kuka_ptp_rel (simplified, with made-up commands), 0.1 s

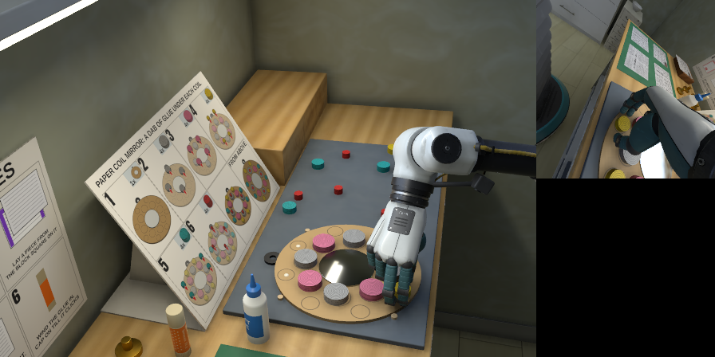R joints -6 20 111 52 -83 -57, 347 -220 30, 0 0 -100, 41 91 0, 39, tips 15 19 124, 23 71 125, 6 74 125, -10 41 61, -21 40 55. Torso joints 435. Base. Camera 465 486 684, 10 -84 -53, -99 -8 -7

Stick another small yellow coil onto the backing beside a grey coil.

PTP_REL {A1 0.00, A2 0.60, A3 0.98, A4 0.45, A5 -0.43, A6 0.92}
GRIP(40.4)
SET_thumb({thumb_x 0.5, thumb_y 4.7, thumb_z 0.0})
SET_index({index_x 0.1, index_y -1.1, index_z 0.1})
SET_middle({middle_x -0.1, middle_y -1.7, middle_z -0.1})
SET_ring({ring_x 0.0, ring_y 0.1, ring_z 1.3})
SET_little({little_x 0.6, little_y -0.7, little_z 1.5})
